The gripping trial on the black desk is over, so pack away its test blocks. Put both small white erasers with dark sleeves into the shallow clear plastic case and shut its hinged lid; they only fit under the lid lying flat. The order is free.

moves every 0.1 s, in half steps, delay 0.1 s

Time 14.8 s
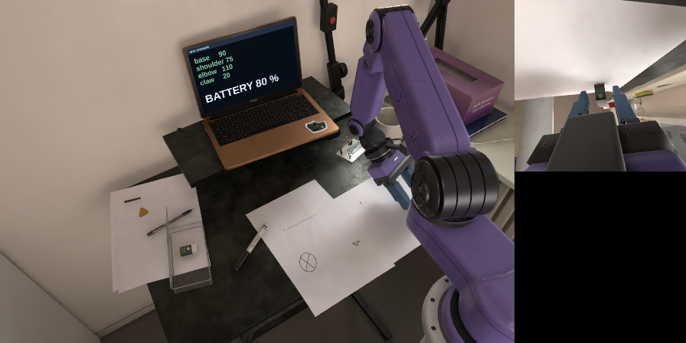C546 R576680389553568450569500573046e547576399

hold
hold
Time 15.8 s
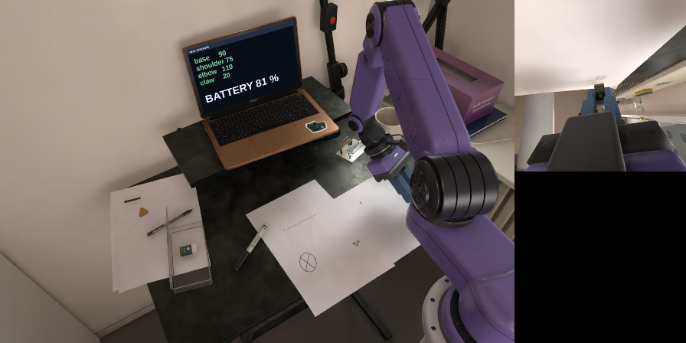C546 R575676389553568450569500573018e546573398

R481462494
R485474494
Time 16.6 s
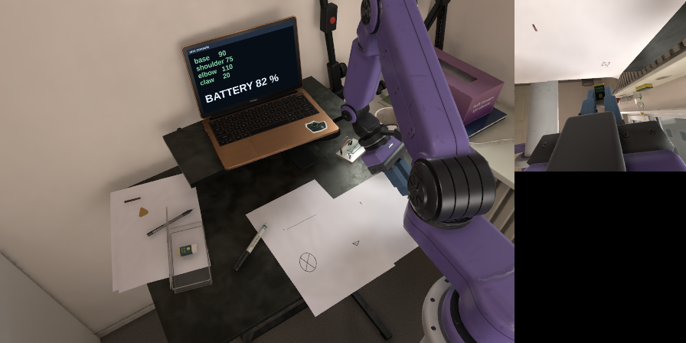C546 R571668388553568450569500573018e543565395

R465496492509492511500
R445496487514486518500
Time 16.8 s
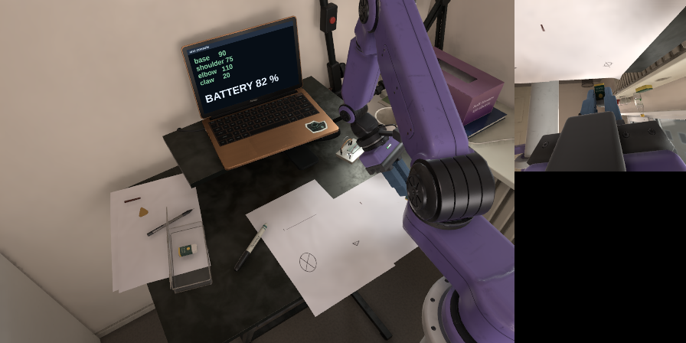C546 R567668387552572454566500575018e540562394

R429496483517482522500
R422494482519482524500
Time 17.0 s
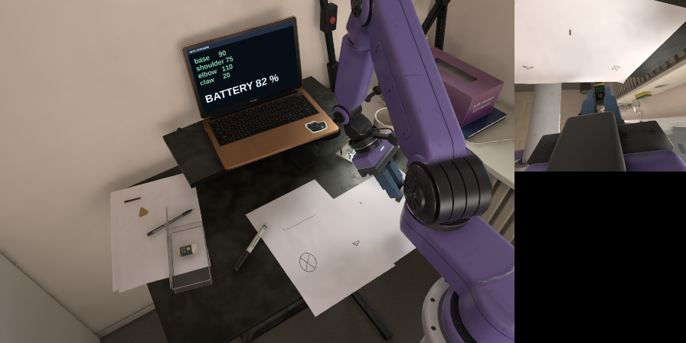C546 R561668386550577460562500578018e538560392

R418494482517482526500
R416496480517480526500
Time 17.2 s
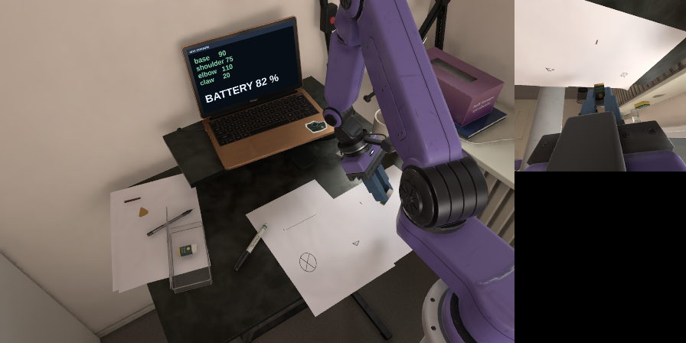C546 R550667383543586472555500584018e530552385

R416498480517480528500
R416498480515482530500
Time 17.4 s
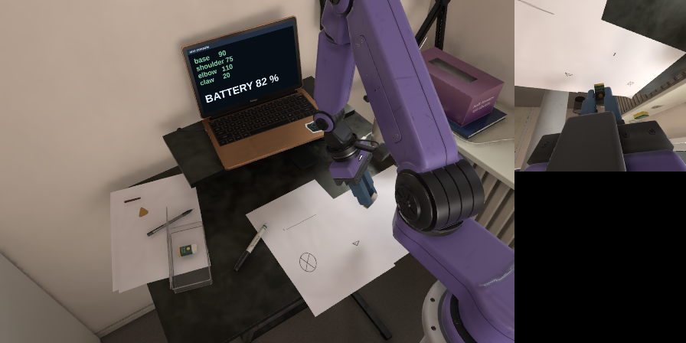C546 R541666381536591481548500588018e525548380

R416498480513482530500
R416498480513480530500
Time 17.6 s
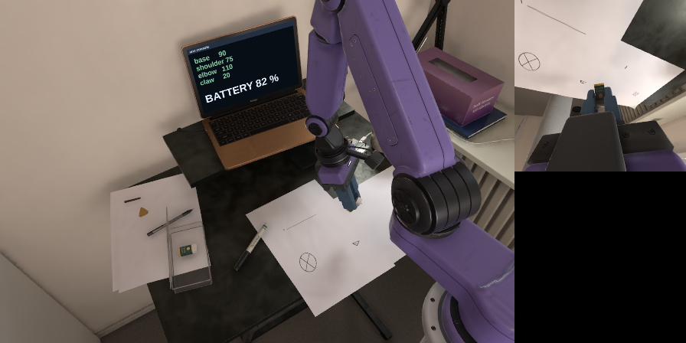C546 R531666379526596488542500591018e521545375

R414498478513480530500
R414500478511480529500
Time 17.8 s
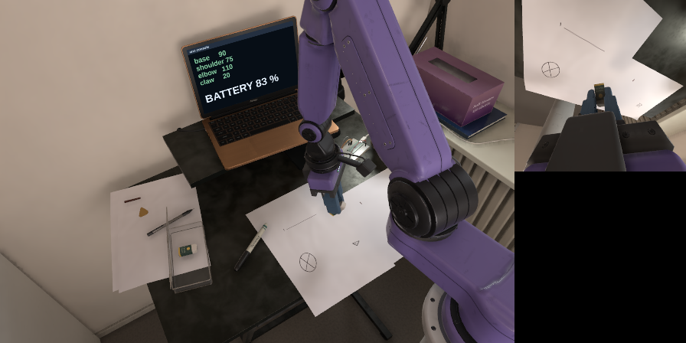C546 R524666377519598493536500593018e519544373

R418500480509482529500
R439502487507486523500
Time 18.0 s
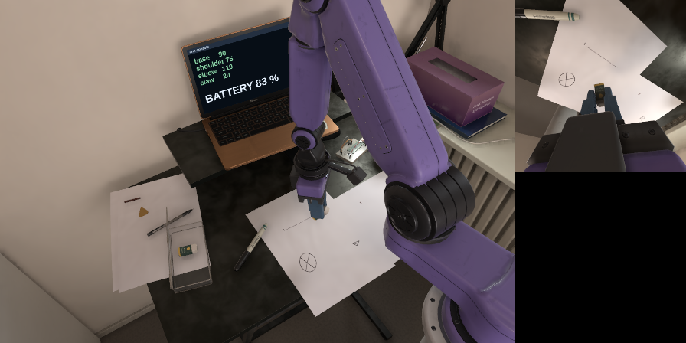C546 R512666374505600499528500596018e514542368

R461502489504490517500
R469502488501492512500
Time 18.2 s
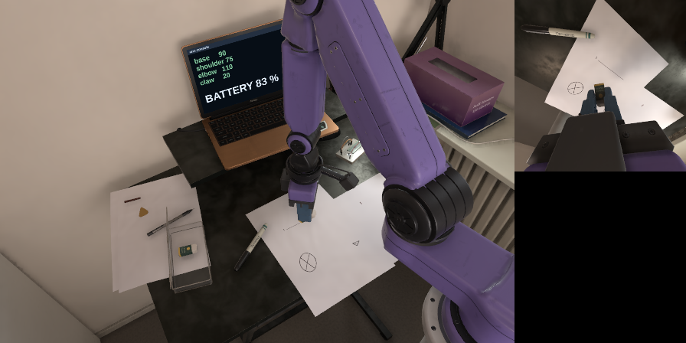C546 R508666373500600501524499597018e513542367

R469500490501494510500
R469500490501494512500
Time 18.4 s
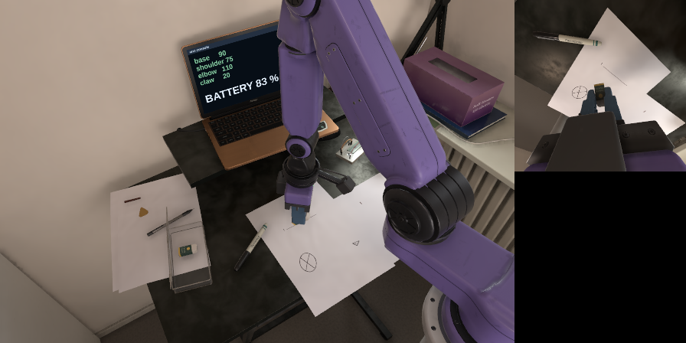C546 R504666372495600502521499598018e511542366

R459502487502490516500
R438502482503484523500
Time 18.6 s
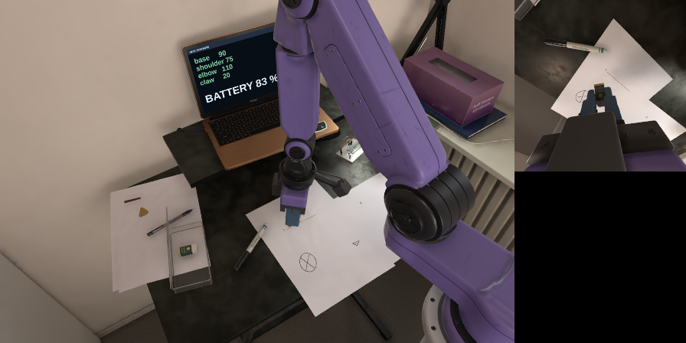C546 R500666370489599502518500598018e509542365

R420502478503482529500
R413504473502480532500
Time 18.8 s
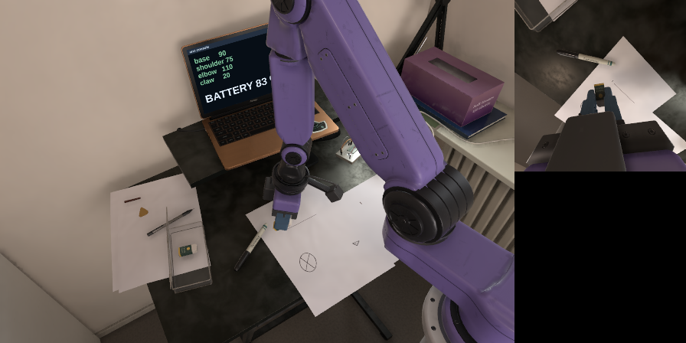C546 R493666369482598502512500599018e508542364

R413504471502480532500
R413504473500480532500
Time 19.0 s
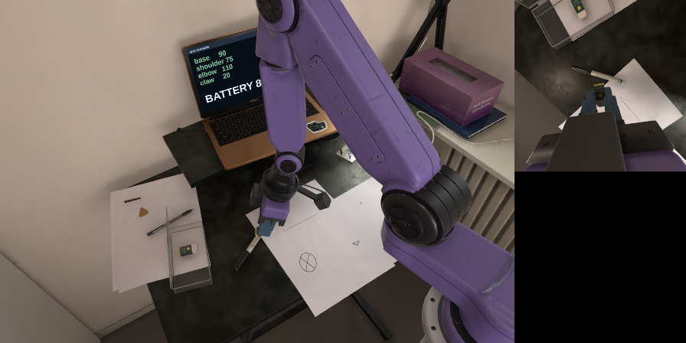C546 R484667366469595501505500600018e504544363

R413504473500480534500
R415504472498480534500
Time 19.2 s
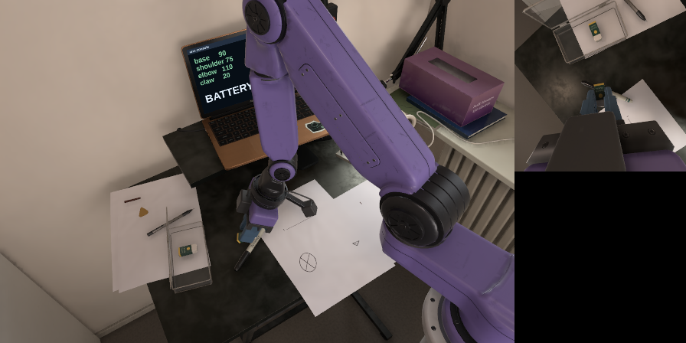C546 R474667363458591498497500600018e500547363

R417506472496480532500
R421506472496482530500
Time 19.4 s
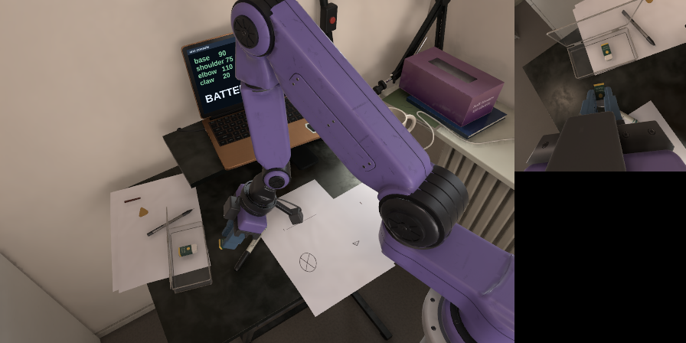C546 R462668359445583493488500599018e494553363

R432504476497484526500
R450504482496488520500
